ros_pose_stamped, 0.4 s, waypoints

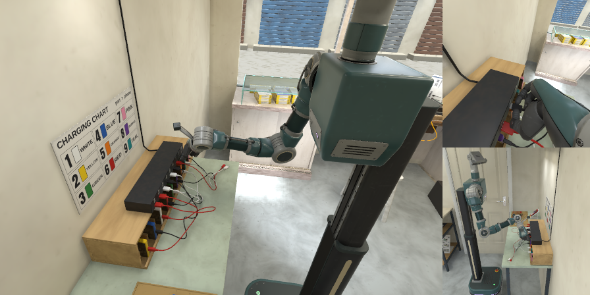R 535 -240 128, 51 5 -86, 0 -100 -5, 4, tips 15 33 106, 18 59 109, 7 45 63, -10 43 56, -22 42 51. Base. Camera 285 590 731, 8 -84 -54, -99 -12 3
pose: {position: {x: 0.5354, y: -0.2397, z: 0.1279}, orientation: {x: -0.964, y: 0.006, z: -0.264, w: 0.025}}
gripper: {position: 0.0038}
thumb: {thumb_x: 0.0154, thumb_y: 0.0333, thumb_z: 0.1063}
index: {index_x: 0.0180, index_y: 0.0594, index_z: 0.1091}
middle: {middle_x: 0.0066, middle_y: 0.0447, middle_z: 0.0632}
ring: {ring_x: -0.0099, ring_y: 0.0434, ring_z: 0.0560}
little: {little_x: -0.0222, little_y: 0.0415, little_z: 0.0511}
base: {forward: 0.0000, left: 0.0000, turn_left: 0.000}

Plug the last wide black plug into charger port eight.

pose: {position: {x: 0.5448, y: -0.2360, z: 0.1262}, orientation: {x: -0.964, y: 0.010, z: -0.264, w: 0.025}}
gripper: {position: 0.0000}
thumb: {thumb_x: 0.0206, thumb_y: 0.0533, thumb_z: 0.0953}
index: {index_x: 0.0227, index_y: 0.0391, index_z: 0.0951}
middle: {middle_x: 0.0066, middle_y: 0.0448, middle_z: 0.0638}
ring: {ring_x: -0.0100, ring_y: 0.0435, ring_z: 0.0557}
little: {little_x: -0.0219, little_y: 0.0415, little_z: 0.0511}
base: {forward: -0.0001, left: 0.0000, turn_left: 0.000}
